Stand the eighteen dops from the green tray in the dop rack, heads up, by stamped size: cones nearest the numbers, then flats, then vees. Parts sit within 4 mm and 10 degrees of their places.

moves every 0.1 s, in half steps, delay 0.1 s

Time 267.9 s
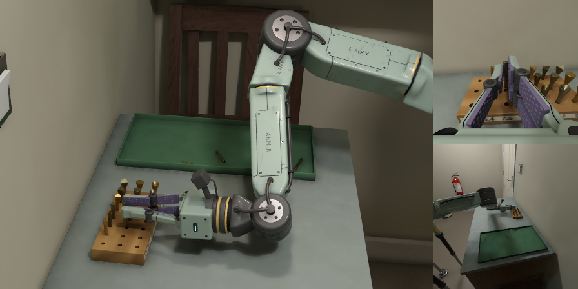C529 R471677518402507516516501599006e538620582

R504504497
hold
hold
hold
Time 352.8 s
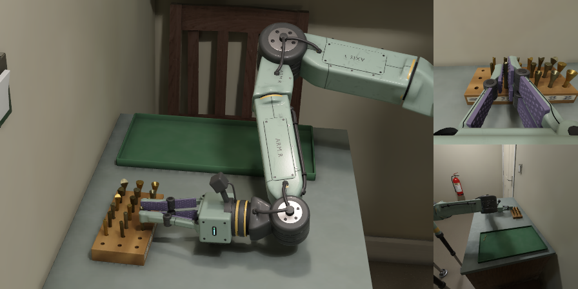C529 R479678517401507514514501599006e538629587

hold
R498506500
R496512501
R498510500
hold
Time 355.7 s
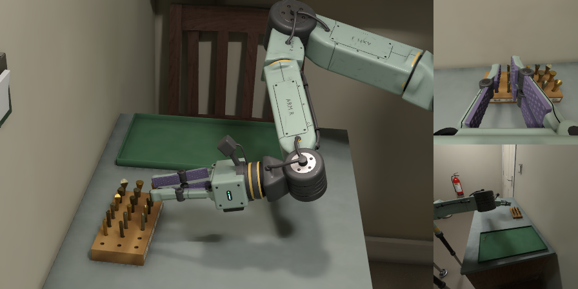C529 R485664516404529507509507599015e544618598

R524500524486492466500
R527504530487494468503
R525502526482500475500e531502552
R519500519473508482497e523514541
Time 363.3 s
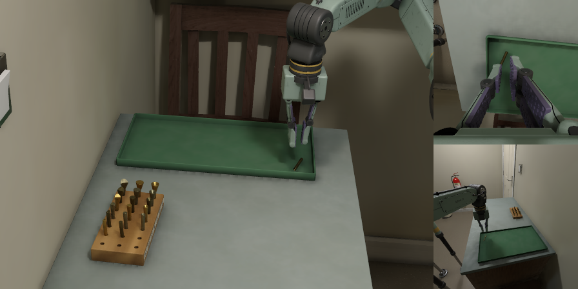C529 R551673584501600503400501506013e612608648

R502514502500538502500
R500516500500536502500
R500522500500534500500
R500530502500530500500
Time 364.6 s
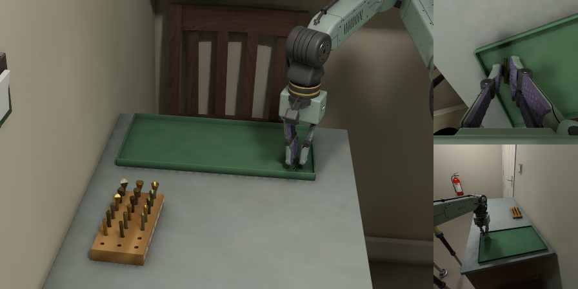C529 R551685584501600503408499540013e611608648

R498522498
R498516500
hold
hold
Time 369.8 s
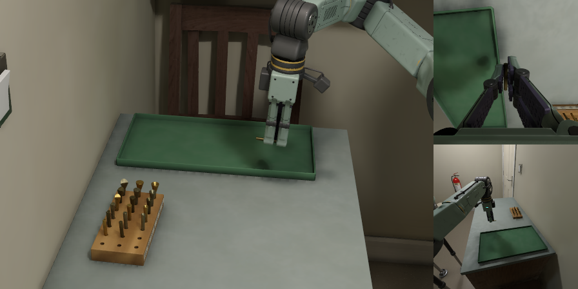C529 R538666571494600501485500401006e589620645

hold
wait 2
R490500491500486502500
R483500483501470506500
R480500477501464508500
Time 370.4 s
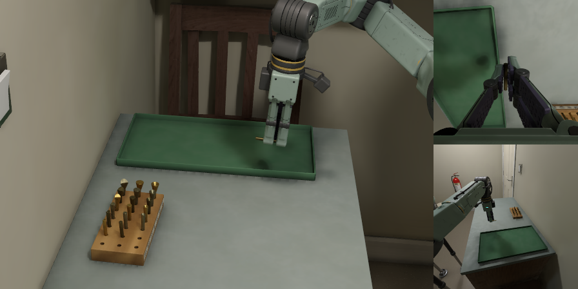C529 R536665570493600501491500400006e587621644

R480498477500462510500e483508493
R478500477500462510500e485506492
R478500477502462510500
R478500477504464512500
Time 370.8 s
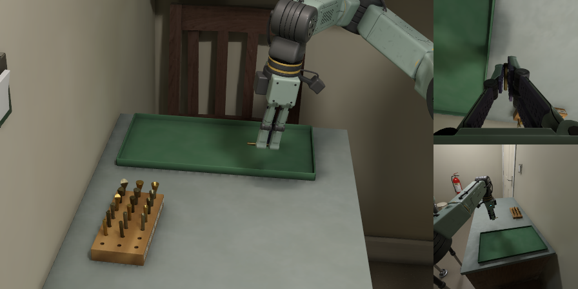C529 R532666565486599499519501402006e583623642

R478498477504464512500
R480498475504464512500
R478500475504466512500
R478500475506466513500
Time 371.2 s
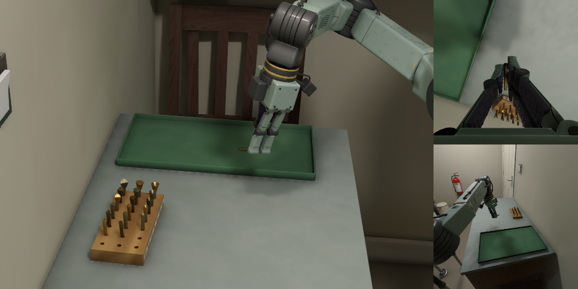C529 R527665559479598497544507411006e579625640

R478500477506464513500
R478500477506466513500e486500490
R476500478508466513500e486498490
R476500478508466513500e486498490
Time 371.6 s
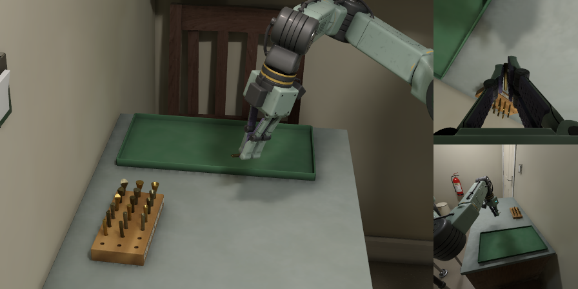C529 R522665555471595495565516426006e575626638

R476500476508466513500
R478498477510466514500
R478500477510466514500
R478500477512468514500
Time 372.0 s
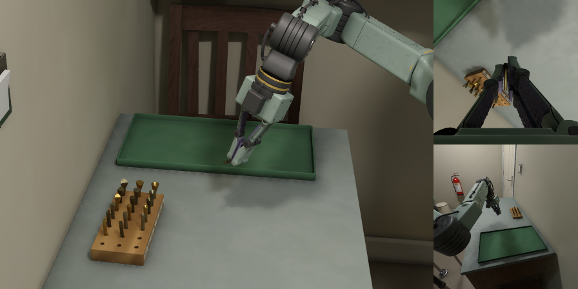C529 R517665549463593493580528446006e572626636

R476500478513468516500
R478498477513468516500
R478498477514468514500
R478498477515468516500e488488486
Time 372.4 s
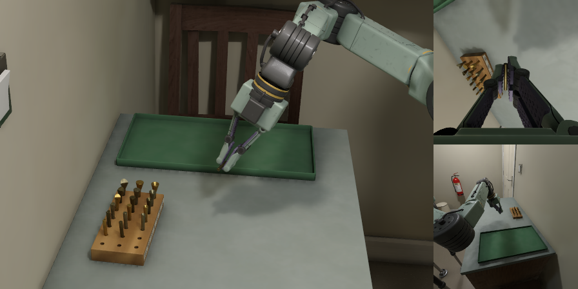C529 R512665545455589493586541470006e568625633

R476500476515470516500e488486486
R478500477517470515500
R480500477519470515500
R480498477519470515500
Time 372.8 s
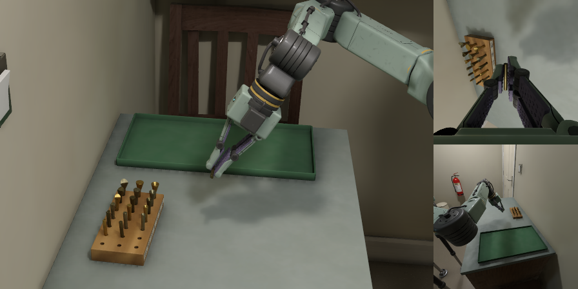C529 R507665540447584492585553496006e565622630

R478498477519470515500
R478498477519472515500
R478500479521474517500
R478498479521474517500
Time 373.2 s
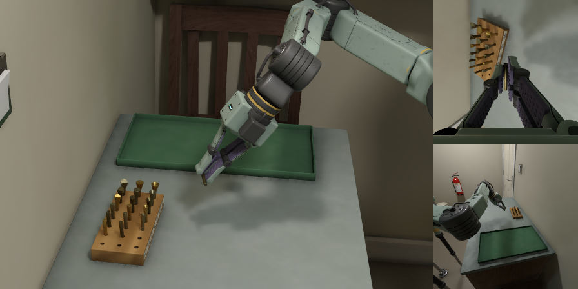C529 R502665535440579492577561521006e562620626

R478500479523472515500
R480498479523474515500
R480498479523476515500e490474477
R480498479525476514500
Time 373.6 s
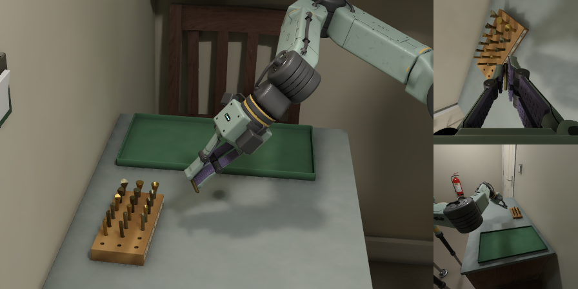C529 R497665530432573492563563546006e560616622

R481498481525476514500
R481498481527478514500
R483500481527478514500
R483500481527478516500e486488476
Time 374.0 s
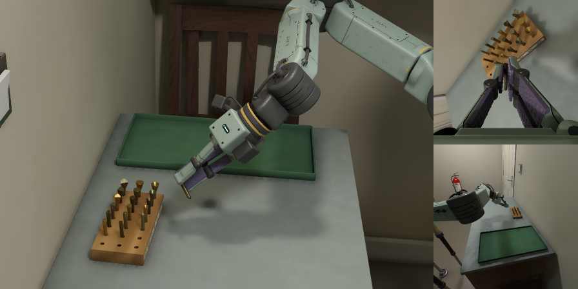C529 R493664526426567494547557567006e557611617

R483500481529478516500e481510481
R483500485529480514500e483510481
R483500485528480512500
R483498485531482513500e488488474
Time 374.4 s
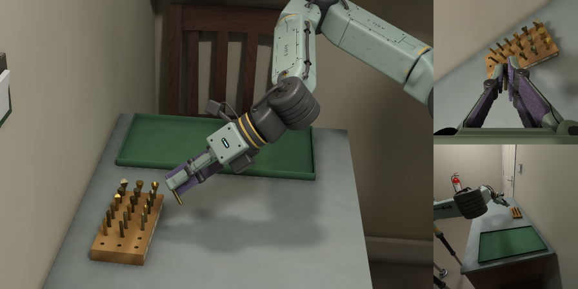C529 R489664522420560495529545585006e554611612

R485498482531482513500e482510477
R485500484531482513500e482506477
R485498484531484513500e488492474
R481496483531486515500e483500470
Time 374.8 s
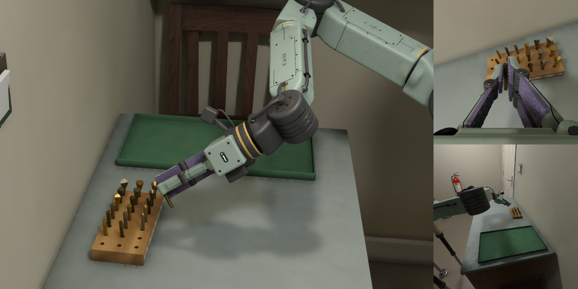C529 R486664519415553498514526596006e550611606

R478498479527492518500e476520467
R471498472520498525500e470520452
R468498467513504532500e467516436
R475500472512508535500
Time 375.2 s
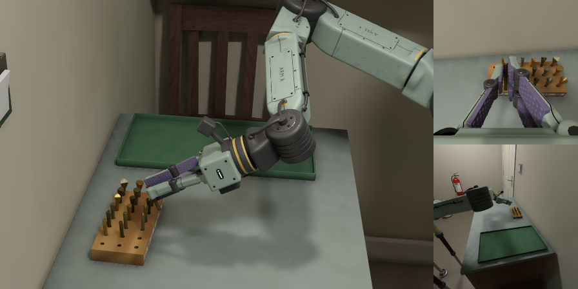C529 R480663513408539503507509599006e544614596

R485508480512510535500
R492522491514508534500
R500536498513508532500
R504540499508506523500
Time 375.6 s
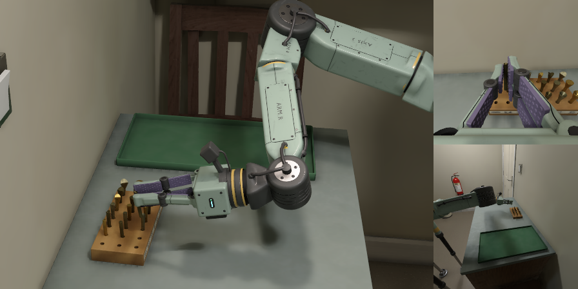C529 R477667510402514511511501599006e539620583

R504536499504502512500
R500526500
R498520500
R498514502
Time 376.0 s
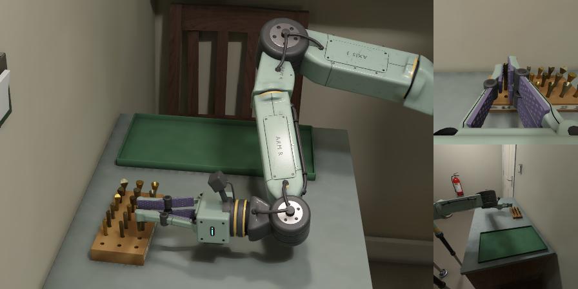C529 R477673510401506513513500599006e537625580

R500510502
hold
hold
hold
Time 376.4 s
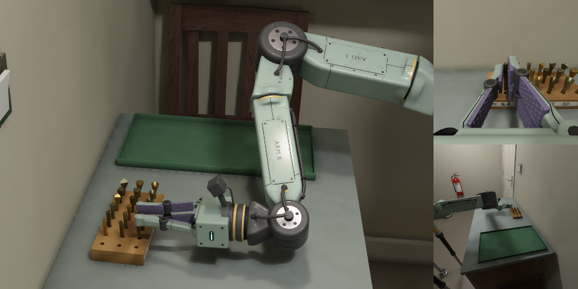C529 R477675510401506513513500599006e537626580

R502506500
R504510499
R502508500
hold
hold
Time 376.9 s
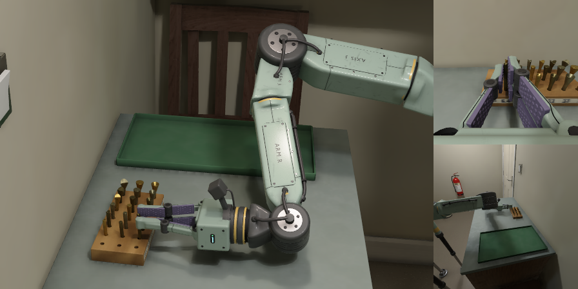C529 R478677510401506513513500599006e537627580

R500500500502500500500
hold
hold
R500504500
R500508500
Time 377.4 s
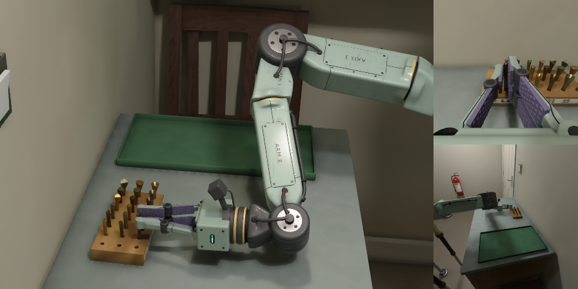C529 R478677510401506513513499599006e537627580

hold
hold
R500500500
R498496500
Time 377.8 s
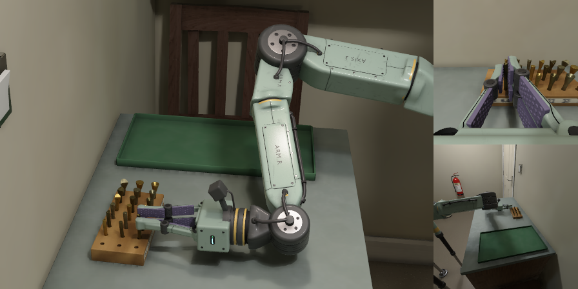C529 R478677510401505513513499599006e537627580

hold
R500496500
hold
hold
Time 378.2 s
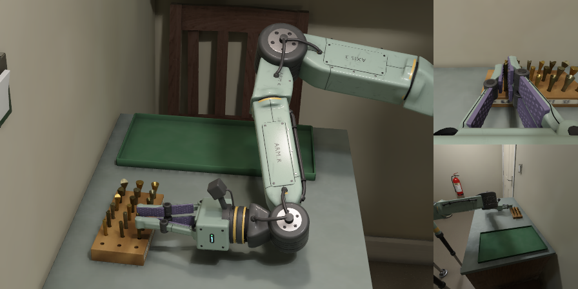C529 R478676510401506513513499599006e537626580

R500508500
R500514502
hold
R500502500
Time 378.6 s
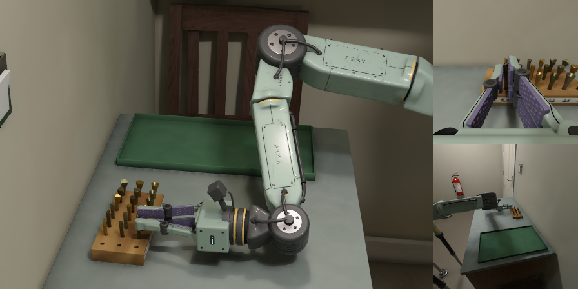C529 R478678510401506513513499599006e537628580

hold
hold
R500506500
R500510498
Re499498492
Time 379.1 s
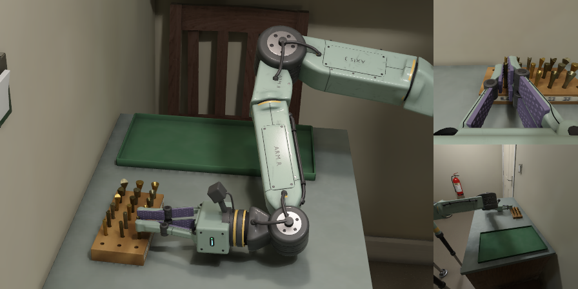C529 R478679510401506513513499599006e537628579

hold
hold
hold
R500502500500500500514
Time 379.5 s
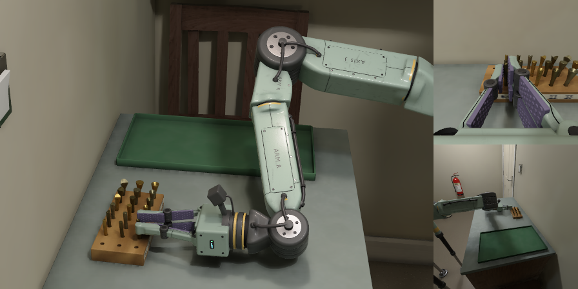C529 R478679510401506513513499599006e536628579

R500500500500500500504
hold
hold
hold
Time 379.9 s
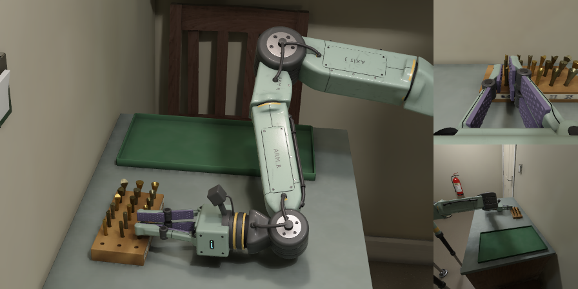C529 R478679510401506513513499599010e536628579

hold
R508500501
R520498499
R524488496
R522470496
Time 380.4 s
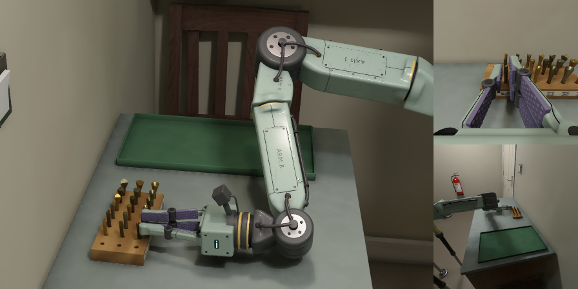C529 R481678510401506513513499599010e537627579

R514466498
R506480499
hold
R500500500
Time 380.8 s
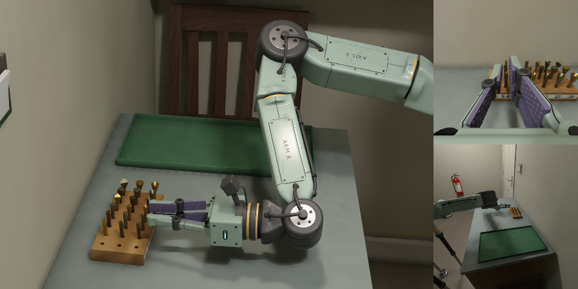C529 R483674509401506513513499599010e537625579

hold
R505494503500500498540
R509484507499500496540
R518472511499498494540
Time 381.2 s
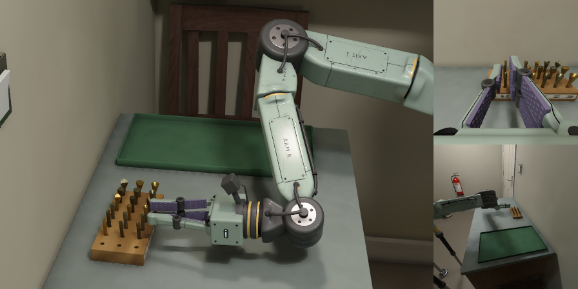C529 R484672510401508513513499599016e537623581

R527464516501496492540
R530462519500496490540
R528464522498496488540
R527468526498494486540
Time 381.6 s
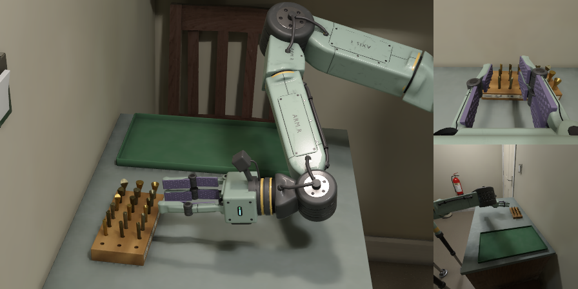C529 R490665514402515510510499600051e541616589

R525472530497494484540e531460556
R519476529497494484540
R514484522498496486540
R506492513499498492533
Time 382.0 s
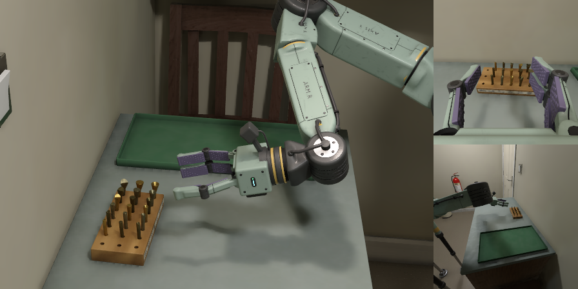C529 R495660520404526505505500600086e547609600

R501498506
hold
R500500500500500500500
hold
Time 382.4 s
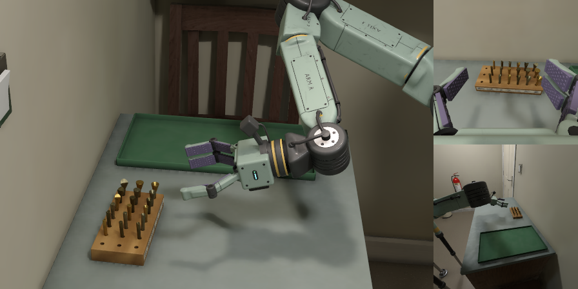C529 R495659520404527505505500600110e548609601

hold
hold
hold
hold
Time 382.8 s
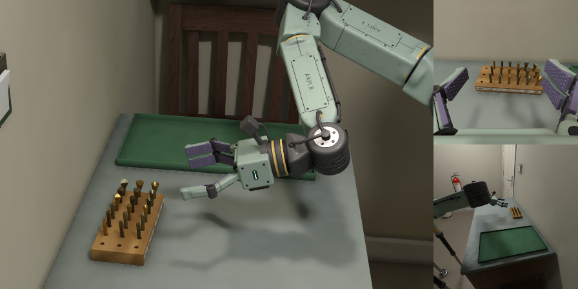C529 R495659520404527505505500600110e548609601

hold
hold
hold
hold
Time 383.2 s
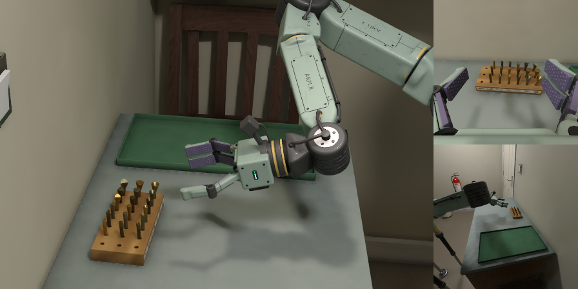C529 R495659520404527505505500600110e548609601

done
